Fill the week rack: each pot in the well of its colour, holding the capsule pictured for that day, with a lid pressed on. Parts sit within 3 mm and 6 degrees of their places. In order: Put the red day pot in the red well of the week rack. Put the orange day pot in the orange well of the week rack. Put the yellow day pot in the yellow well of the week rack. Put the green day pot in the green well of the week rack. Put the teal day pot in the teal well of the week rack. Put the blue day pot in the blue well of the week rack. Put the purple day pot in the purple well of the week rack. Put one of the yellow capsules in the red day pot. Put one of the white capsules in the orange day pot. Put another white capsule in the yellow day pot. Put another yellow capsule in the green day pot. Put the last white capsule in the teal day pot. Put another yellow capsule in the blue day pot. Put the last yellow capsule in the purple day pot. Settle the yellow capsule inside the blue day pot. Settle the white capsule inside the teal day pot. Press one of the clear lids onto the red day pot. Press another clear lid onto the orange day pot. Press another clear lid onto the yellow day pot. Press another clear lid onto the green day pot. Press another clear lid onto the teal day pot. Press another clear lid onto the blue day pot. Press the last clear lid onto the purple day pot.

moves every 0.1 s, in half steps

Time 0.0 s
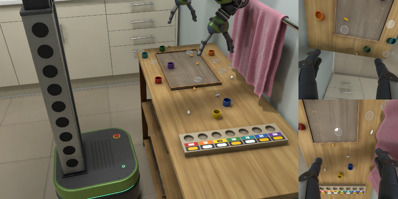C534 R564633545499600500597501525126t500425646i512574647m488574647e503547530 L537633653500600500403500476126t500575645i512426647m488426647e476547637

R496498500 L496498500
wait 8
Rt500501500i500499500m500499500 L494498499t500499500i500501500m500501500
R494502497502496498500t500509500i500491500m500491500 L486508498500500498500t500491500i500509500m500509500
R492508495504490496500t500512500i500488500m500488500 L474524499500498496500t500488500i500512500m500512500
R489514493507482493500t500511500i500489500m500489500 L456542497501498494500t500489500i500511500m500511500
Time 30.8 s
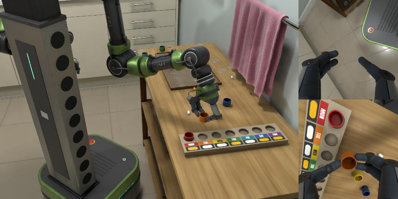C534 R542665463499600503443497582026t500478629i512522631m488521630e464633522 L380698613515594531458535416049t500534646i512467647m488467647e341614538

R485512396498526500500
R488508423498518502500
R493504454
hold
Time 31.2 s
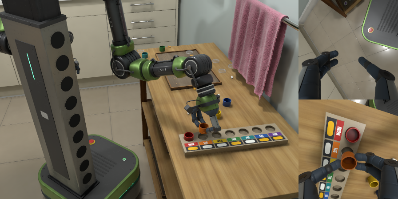C534 R540666451499600503452497587026t500478629i512522631m488521630e468633517 L380698613515594531458535416049t500534646i512467647m488467647e341614538

R497500491498502500500
hold
hold
hold
R500510502502500502500
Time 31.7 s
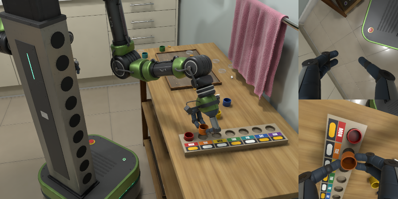C534 R540667450499600502452498588026t500478629i512522631m488521630e468633517 L380698613515594531458535416049t500534646i512467647m488467647e341614538

R500522502503500507500
R500530502
R500530502
R500526502
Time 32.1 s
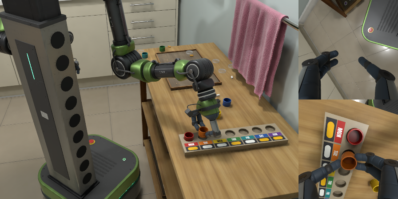C534 R540670450496600504452495588026t500478629i512522631m488521630e469633517 L380698613515594531458535416049t500534646i512467647m488467647e341614538

R500522502
R498520502
R498516500t500503499i500496498m500497499
Rt500501500i500498500m500499500
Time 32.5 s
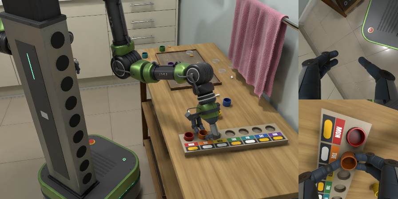C534 R540674450496600504452495588026t500478629i512522630m488521630e468633517 L380698613515594531458535416049t500534646i512467647m488467647e341614538

Rt500499500i500501500m500501500
Rt500497500i500502500m500502500
Rt500496500i500503499m500503499
Rt500495501i500504500m500504500
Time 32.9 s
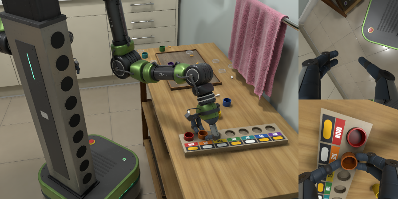C534 R540674450496600503452495588030t500476628i512524631m488523630e468633517 L380698613515594531458535416049t500534646i512467647m488467647e341614538

Rt500490501i500507500m500508500
Rt500489502
Rt500489502
Rt500492502
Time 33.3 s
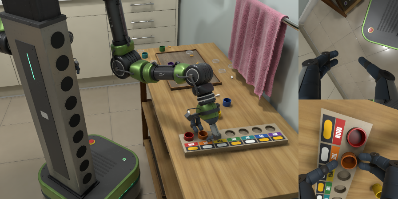C534 R540674450496600503452495588043t500469628i512530631m488529630e468633517 L380698613515594531458535416049t500534646i512467647m488467647e341614538

Rt500493502
hold
R500502502t500496502
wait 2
R500496500t500498502
R500490502t500499502
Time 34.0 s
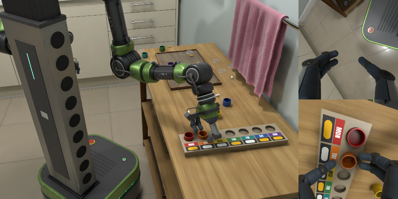C534 R540674450497600503452496588049t500465629i512531631m488531630e468633517 L380698613515594531458535416049t500534646i512467647m488467647e341614538

R506482513502498500500
R512476526t500501501
R524478549500496498500t500503499
R533486570498494498500t500504498 L498500502
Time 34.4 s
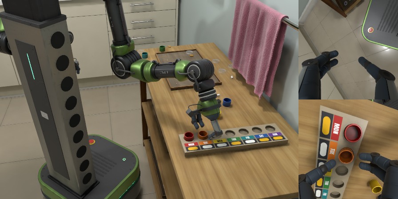C534 R542671453496600504451495587049t500465631i512531631m488531630e468633518 L380698613515594531458535416049t500534646i512467647m488467647e341614538

R544492590498494498500
R552496604498492498500
R557496611500492498500
R559496613500490498500
